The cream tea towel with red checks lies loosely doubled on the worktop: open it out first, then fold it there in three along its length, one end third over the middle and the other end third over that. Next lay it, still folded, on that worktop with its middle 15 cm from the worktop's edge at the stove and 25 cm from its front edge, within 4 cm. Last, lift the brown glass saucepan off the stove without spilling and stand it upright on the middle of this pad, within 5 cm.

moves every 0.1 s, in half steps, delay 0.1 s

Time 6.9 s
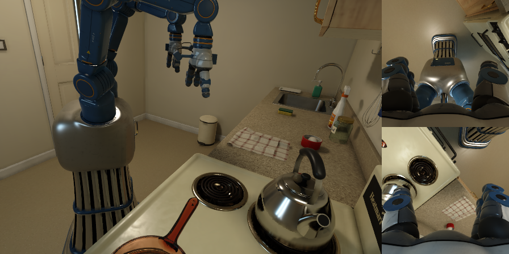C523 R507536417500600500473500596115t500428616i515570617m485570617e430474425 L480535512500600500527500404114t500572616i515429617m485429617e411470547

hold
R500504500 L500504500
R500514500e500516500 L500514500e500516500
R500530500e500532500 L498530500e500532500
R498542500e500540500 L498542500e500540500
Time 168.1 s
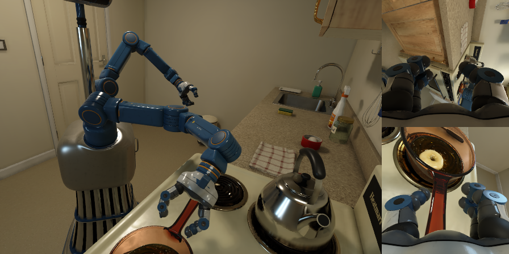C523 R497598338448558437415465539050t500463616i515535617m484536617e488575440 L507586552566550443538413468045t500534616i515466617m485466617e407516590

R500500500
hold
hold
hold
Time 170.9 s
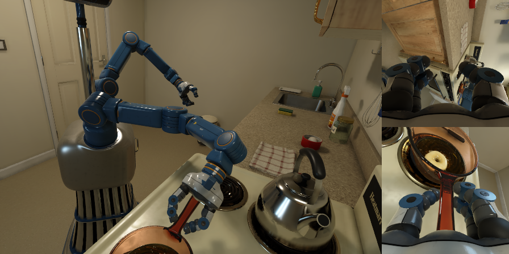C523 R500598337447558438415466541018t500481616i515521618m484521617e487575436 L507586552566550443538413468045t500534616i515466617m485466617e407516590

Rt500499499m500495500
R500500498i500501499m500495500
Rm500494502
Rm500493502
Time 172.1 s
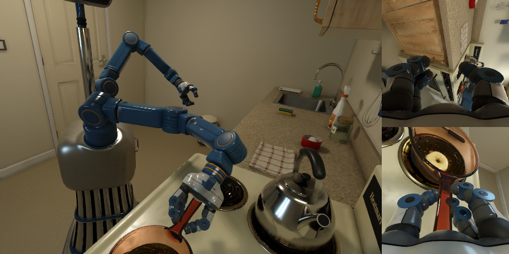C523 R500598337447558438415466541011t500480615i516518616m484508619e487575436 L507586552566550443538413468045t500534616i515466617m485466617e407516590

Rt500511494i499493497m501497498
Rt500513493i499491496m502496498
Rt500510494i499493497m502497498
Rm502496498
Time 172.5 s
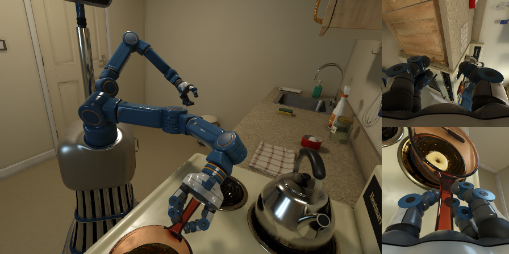C523 R500598337447557438416466541009t500481615i516518616m484506618e487575435 L507586552566550443538413468045t500534616i515466617m485466617e407516590

hold
R500496500
hold
hold
hold
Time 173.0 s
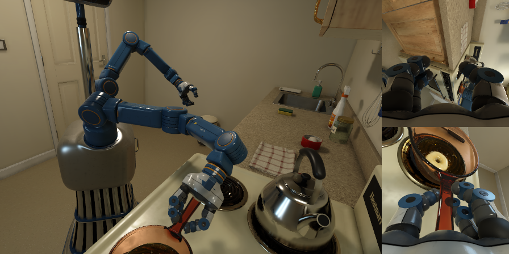C523 R500598337446557438416465541009t500481615i516519616m484507618e487575435 L507586552566550443538413468045t500534616i515466617m485466617e407516590

R500494500498500500500
R500492502496500501500
R498492502494500501500i498492496
R500490502494500503500
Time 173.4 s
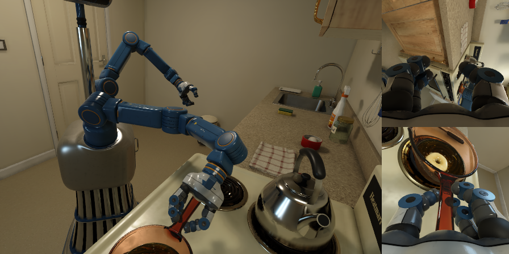C523 R500597337446556437416466542009t500481615i516519616m484507618e487575436 L507586551566550443538413468045t500534616i515466617m485466617e407516590

R500488502496500503500t500511494i498491495m502495497
R498486500496500503500t500512493i498490495m502494497
R498480500494500503500t500514492i499489494m502492496
R500476502492500503500t500514491
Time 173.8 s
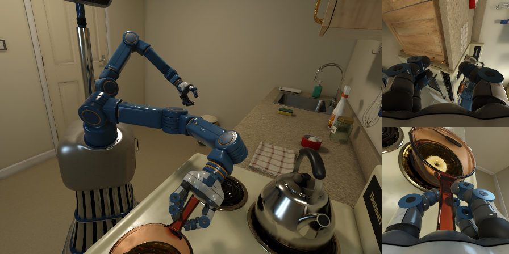C523 R501596337445553436416466543009t500482615i515518616m484507618e488576436 L507586551566550443538413468045t500534616i515466617m485466617e407516590

R500470502i499489493m503492495
R498468500492500503500t500515490
R498466502490500504500
R500470502490500504500i500489493m504494496
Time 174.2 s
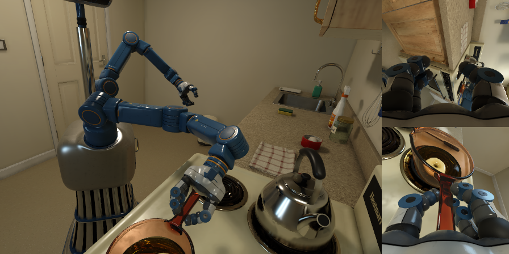C523 R500591337445551434417466543009t500481615i515518616m483507618e488574436 L507586551566550443538413468045t500534616i515466617m485466617e407516590

R500480502491500505500
hold
hold
hold
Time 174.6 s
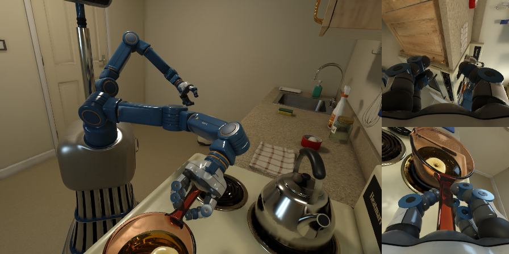C523 R501588337444549433417466544008t500481615i515518616m483506618e488573437 L507586551566550443538413468045t500534616i515466617m485466617e407516590

R498494502492500503500m504495497
hold
hold
hold
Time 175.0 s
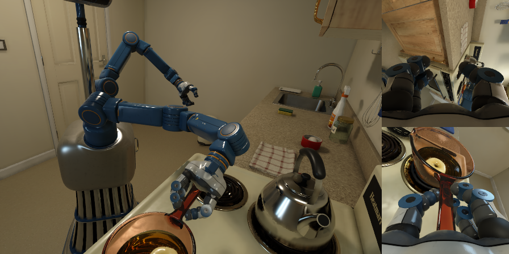C523 R501588337444548433417466545008t500481615i515518616m483507618e488573437 L507586551566550443538413468045t500534616i515466617m485466617e407516590

Ri500488493m505496498
hold
hold
hold
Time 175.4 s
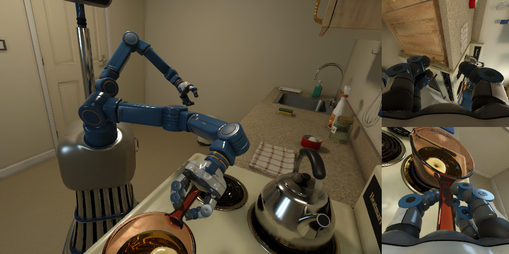C523 R501588337444548433417466545009t500481615i515518616m484507618e488573437 L507586551566550443538413468045t500534616i515466617m485466617e407516590

hold
hold
hold
hold
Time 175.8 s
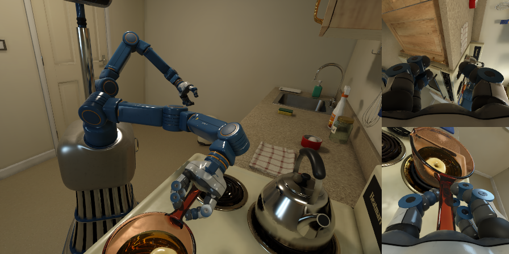C523 R501588337444548433417466545009t500481615i515518616m484507618e488573437 L507586551566550443538413468045t500534616i515466617m485466617e407516590

hold
hold
hold
R499494504
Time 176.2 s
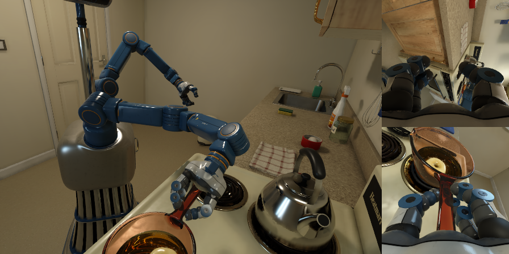C523 R501588337444548433417466545009t500481615i515518616m484507618e488573437 L507586551566550443538413468045t500534616i515466617m485466617e407516590

R500490514492498503500
R502484526493494505500
R502478538493492505500i500488492m504496498e510506551
R503476546492490503500e510506561
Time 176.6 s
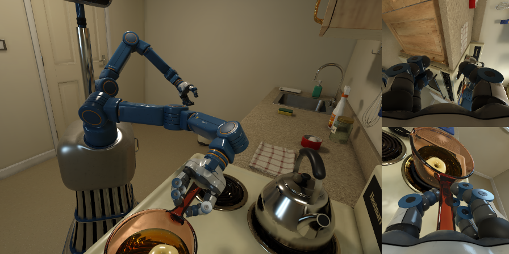C523 R501587339445547432417466544009t500481615i515517616m484507618e489574441 L507586551566550444538413468045t500534616i515466617m485466617e407516590

R505474556493486505500e506504578
R506472566493482505500e502500591 L498498500
R504474576493478505500e497500600
R502478579493476505500e488504605
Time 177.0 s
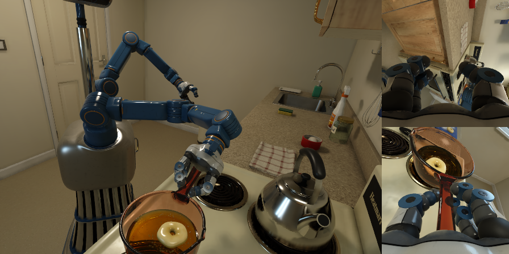C523 R502582352452546425413465534009t500481615i515517616m484508619e489572458 L507586551566550443538413468045t500534616i515466617m485466617e407516590

R500486579494474503500e482504602
R500490579494472503500e473504601
R500488579494472501500e466498596
R500492579494472501500e460496591
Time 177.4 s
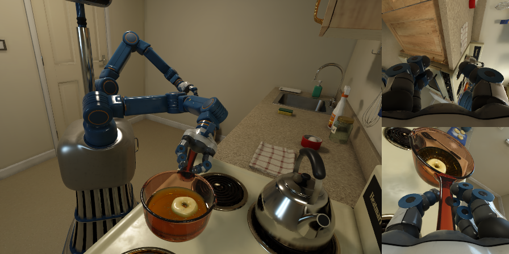C523 R502580367466545418409464518009t500481615i515517616m484508619e485571482 L507585551566550443538413468045t500534616i515466617m485466617e407515590

R502490577494472501500e455494586
R505492574494472501500t499516489i500487491m504497498e453494576
R507492570494472501500e450496571
R509494569494472501500e447496565
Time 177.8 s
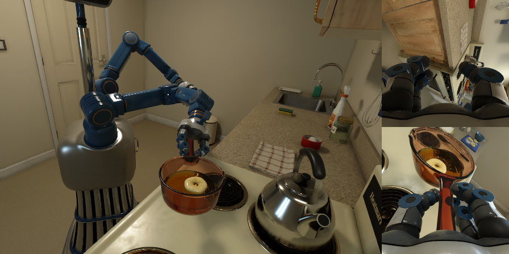C523 R503579386487545412407464495009t500481615i515517616m484508619e474567502 L507585551566550443538413468045t500534616i515466617m485466617e407516590

R512494567494474499500e448494557
R516496564494472499500e447492551
R518496562494472499500e448490545
R518496562496472499500e449488538
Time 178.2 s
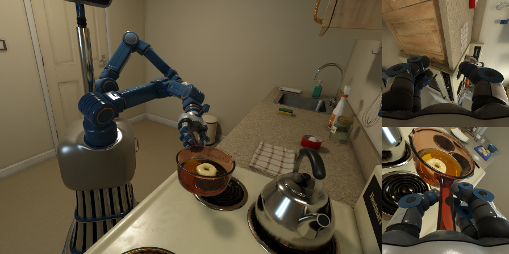C523 R506578401507545411410463475009t500481615i515517616m484508618e462563515 L507586551566550443538413468045t500534616i515466617m485466617e407516590

R520494562496472499500m504498499e447486537
R521496559495472497500e450480528
R521496557495472497500e451478524
R521498557493472497500e452478520
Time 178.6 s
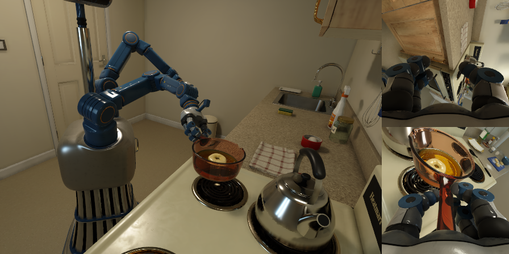C523 R511579414526545415418464456009t500481615i515517616m484508618e451557522 L507586551566550443538413468045t500534616i515466617m485466617e407516590

R525500557493472497500e456476515
R531500554495472497500e464470506
R536500549495472497500e471460496
R539502544495472497500e478454489
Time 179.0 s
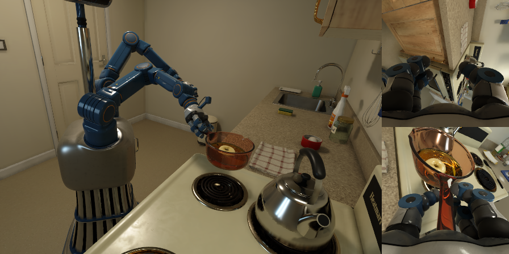C523 R517580426544545422429463439009t500481615i515517616m484508619e441548525 L507586551566550443538413468045t500534616i515466617m485466617e407516590

R543504542495472497500e488448478
R548504537495472497500e498438464
R554506534497474496500e509434452
R558508532497474494500e517436441
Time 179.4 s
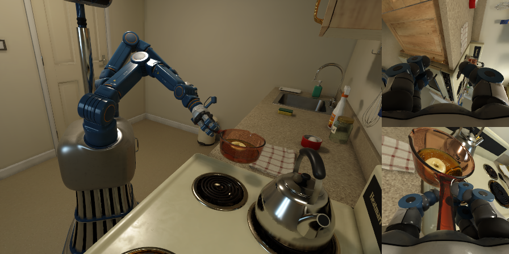C523 R528582435559546433445462426009t500481615i515517616m484508619e439535519 L507586552566550443538413468045t500534616i515466617m485466617e407516590

R565512530497472494500e529438429
R575512527495472495500e544436408
R576510519495474495500e547452410
R576512519497474494500e551470413
